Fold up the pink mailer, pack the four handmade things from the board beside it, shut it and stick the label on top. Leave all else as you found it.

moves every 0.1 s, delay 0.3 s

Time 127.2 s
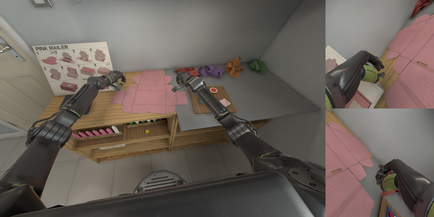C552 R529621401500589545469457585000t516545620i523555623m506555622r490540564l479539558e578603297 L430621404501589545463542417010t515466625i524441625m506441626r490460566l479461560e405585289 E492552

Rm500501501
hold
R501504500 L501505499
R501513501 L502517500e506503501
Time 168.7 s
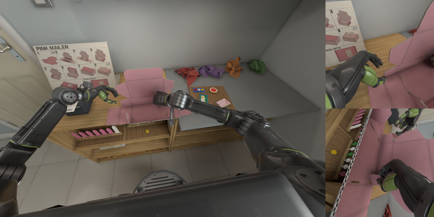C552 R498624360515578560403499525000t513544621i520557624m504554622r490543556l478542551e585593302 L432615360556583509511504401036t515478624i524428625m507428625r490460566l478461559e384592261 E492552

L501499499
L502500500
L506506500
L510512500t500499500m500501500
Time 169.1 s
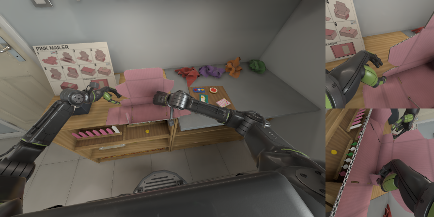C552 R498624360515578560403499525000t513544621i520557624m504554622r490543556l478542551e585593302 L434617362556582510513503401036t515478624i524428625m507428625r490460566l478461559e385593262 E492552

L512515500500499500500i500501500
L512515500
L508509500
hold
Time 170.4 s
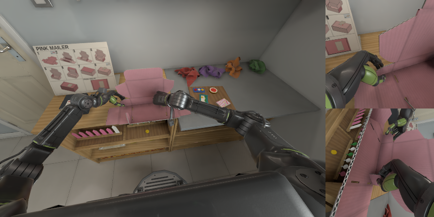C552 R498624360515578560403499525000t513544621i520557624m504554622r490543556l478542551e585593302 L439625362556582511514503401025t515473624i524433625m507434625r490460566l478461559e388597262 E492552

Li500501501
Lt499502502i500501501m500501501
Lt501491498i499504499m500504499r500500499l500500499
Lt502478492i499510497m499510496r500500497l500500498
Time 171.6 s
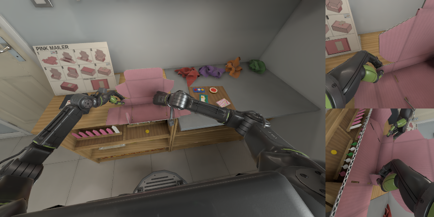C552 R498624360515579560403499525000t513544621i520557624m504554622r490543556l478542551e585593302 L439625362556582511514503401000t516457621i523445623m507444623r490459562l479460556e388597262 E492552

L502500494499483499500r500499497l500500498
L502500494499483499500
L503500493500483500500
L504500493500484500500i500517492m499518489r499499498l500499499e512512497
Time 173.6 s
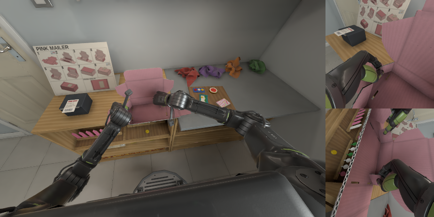C552 R498624360515579560403499525000t514544621i520556624m504554622r490543556l478542551e585593302 L446625351523580555591502460000t516457622i520445624m507445623r490457556l478458551e416619259 E492552

Lt500503500i499497500m500497500
Lt500504500i499495500m500495500
Lt500510501i501491501m500493501r500502503l501502503
Lt499510502i501493501r500503504l500501503
Li501497501m499497501r500500505l501502506
L501500499499501501500t500505501i501498500m499498500r500500503l500501503
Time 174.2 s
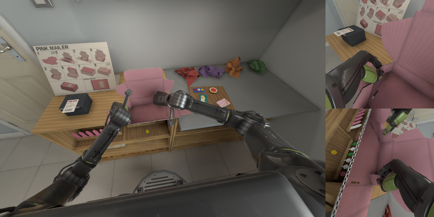C552 R498624360515579560403499525000t514544621i520557624m504554622r490543556l478542551e585593302 L447625351523580555591502459004t516460622i520442624m508441624r490457556l478458551e416619259 E492552

L506501494496506504500i502499500m499498500r500500502l501502503
R501507499 L511501491494511507500t500503500i502498500r500500502l501501503
R501504499 L512499494494514510500r500500502
R501501499 L511499497495515511500t500502500i501500500m500499500r500500502
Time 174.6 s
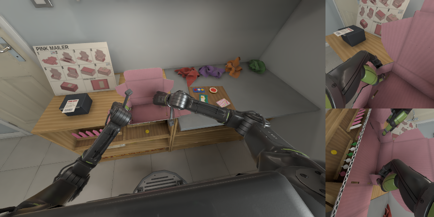C552 R498624360515579560403499525000t514544621i520557624m504554622r490543556l478542551e585593302 L447625351523581554591502459020t515470624i521435625m507436625r490459561l478460556e416619259 E492552

R501501499 L509499499496514512500r500500502l500500501
L511500499497513512500i500503500
L518501503502511513500r500501501
L522502506506508513500r500501501e506498510
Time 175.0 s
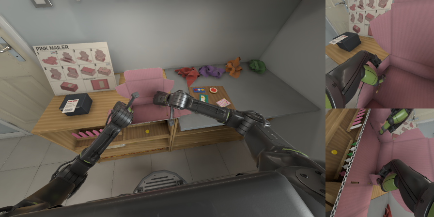C552 R498624360515579560403500525000t514544621i520557624m504554622r490543556l478542551e585593302 L451625348520588543581510442026t515473624i524431626m506434625r490459564l479461559e413617261 E492552

L517501505505504508500i500503499
L504499501501501501500i500503499
L489498496497498494500
L480498492494496489500i501501500
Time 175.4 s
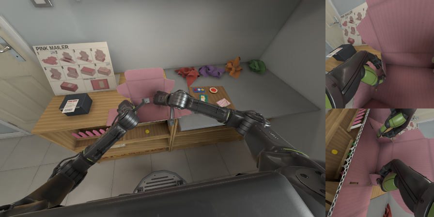C552 R499624360516579559403500526000t514544621i520557624m504554622r490543556l478542551e585593302 L457626349509590543567526430026t515474624i523432626m506433625r490460565l479461559e414615265 E492552

L485498494495497492500i500499500
hold
Rt507530483 Li500498500
hold
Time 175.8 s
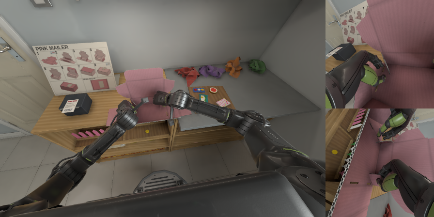C552 R498624360515579559403500526000t514544621i520557624m504554622r490543556l478542551e585593302 L455626348514591540570519431025t515474624i524435625m506433625r490460566l479461559e412615263 E492552

hold
hold
L499499499
L499498498
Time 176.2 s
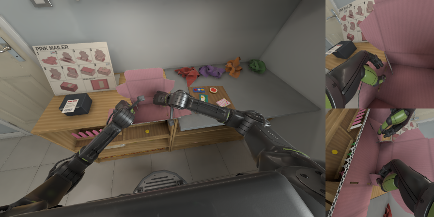C552 R499624360515579559403500526000t514544621i520557624m504554622r490543556l478542551e585593302 L453626347516591538571516431026t515474624i524433625m506433625r490460566l479461559e411615263 E492552

hold
L500499499
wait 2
R500504499
R500507499
R500507499
R500507499 L500497500
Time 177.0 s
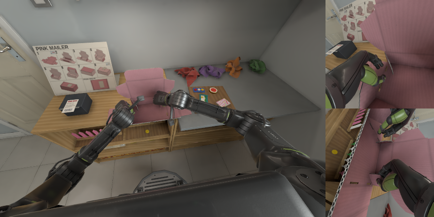C552 R499624360515579559403500526000t514544621i520557624m504554622r490543556l478542551e585593302 L453625347516591538571516431026t515474624i524433625m506433625r490460566l479461559e411615263 E492552

L498486500
Rt506530482 L496473499
L495468499e497490514
L494469498t500502500i500498500m500498500e495489513
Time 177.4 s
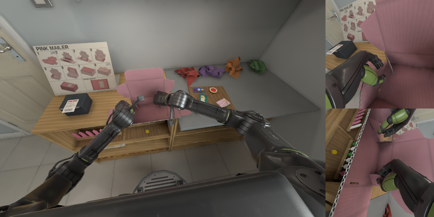C552 R498624360515579560403499525000t514544621i520557624m504554622r490543556l478542551e585593303 L453625347516591538571517431026t515474624i524433625m506433625r490460566l479461559e411615263 E492552

L486478491502500504500
L477489483504500508500t500505500i500496500m500495500
L469497478505499510500
L465502475506499512500t500505500i500495500m500495500
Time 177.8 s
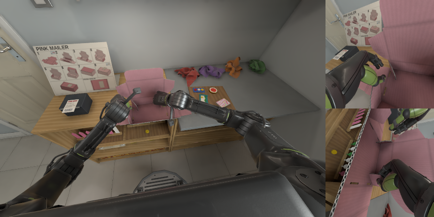C552 R498624360515579560403499525000t514544621i520557624m504554622r490543556l478542551e585593302 L451613347516591538571517431027t515474624i524432625m506432625r490460566l479461559e410611268 E492552

L465504474506500513500e464490463
L467507474506500513500t500505500i500495500m500495500e465486461
L473517475506500512500
L481528477506500511500t500505500i500495500m500495500
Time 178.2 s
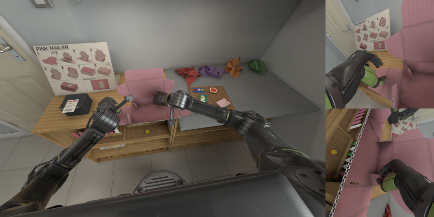C552 R498624360515579560403499525000t514544621i520557624m504554622r490543556l478542551e585593302 L438610338502589545568532434037t515479624i524428625m506427625r490460566l479461559e399609258 E492552

L484534477506499511500
L485533477505499511500
L491520485503500507500
L497506496
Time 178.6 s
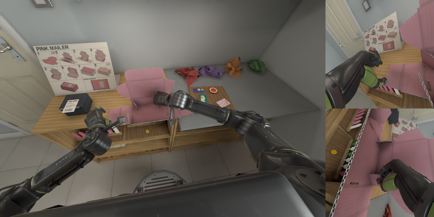C552 R499624360515579560403499526000t514544621i520557624m504554622r490543556l478542551e585593303 L426617328487583554560550438047t515484624i524422625m506422625r490460566l479461559e387604241 E492552

hold
L500500501
L500501501
L500507503e500500503
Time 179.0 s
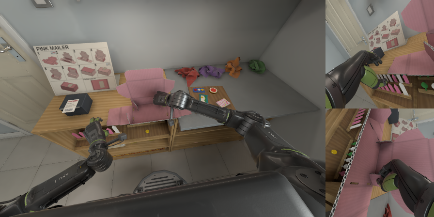C551 R499624361515579560403499526000t514544621i520557624m504554622r490543556l478542551e585593303 L421626321478578558555559441051t515486624i524420625m506420625r490460566l479461559e384603232 E492552

L501513505
L501515506500501500500
L500514508
L498509512
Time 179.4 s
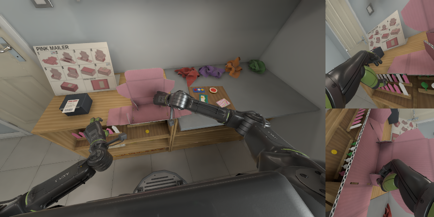C551 R498624360515579560403499526000t514544621i520557624m504554622r490543556l478542551e585593303 L421628322478579558555559441051t515486624i524420625m506420625r490460566l479461559e384603232 E492552

L498504517
L497500520
L497496520
L499484513498498497500
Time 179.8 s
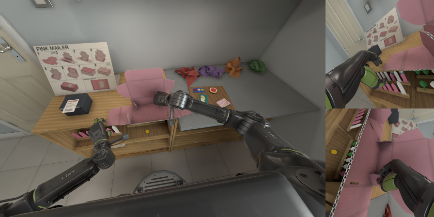C552 R498624360515579560403499526000t514544621i520557624m504554622r490543556l478542551e585593303 L421634326478579558554559440051t515486624i524420625m506420625r490460566l479461559e386605233 E492552

L500472506497497493500e496495512
L500470502496499490500e491489510
L501474502495502488500
L503477503495505486500
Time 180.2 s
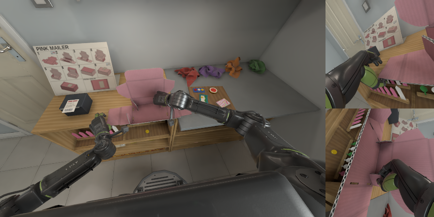C552 R498624360515579560403499526000t514544621i520557624m504554622r490543556l478542551e585593302 L420631333479580557556557440051t515486624i524420625m506420625r490460566l479461559e388606238 E492552

L504480505495508486500
L507484506496511488500
L511487506498514489500t501500500
R501507499 L513489506498515490500t502500500
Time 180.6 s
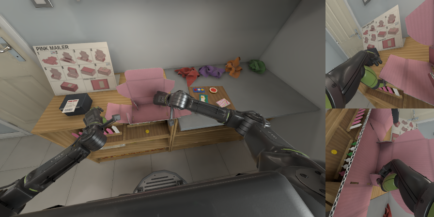C552 R498624360515579560403499526000t514544621i520557624m504554622r490543556l478542551e585593302 L421620334495586551564542435052t514487624i524420625m506420625r490460566l479461559e383600241 E492552

L513490505498516491500t502500501
L515493503499516493500
L519496499500517495500t502499501
L521499496501517498500
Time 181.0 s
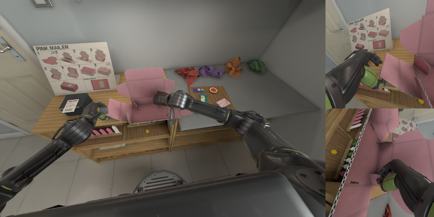C552 R499624360515579560403499526000t514544621i520557624m504554622r490543556l478542551e585593303 L426614336519587545555529422052t514487624i524420625m506420625r490460566l479461559e377593240 E492552

L521502494501516499500t501500500
L513502496500510499500t500500499
L504500499
Rt505529483m501486492 L501500500500501500500t499500500i500500501
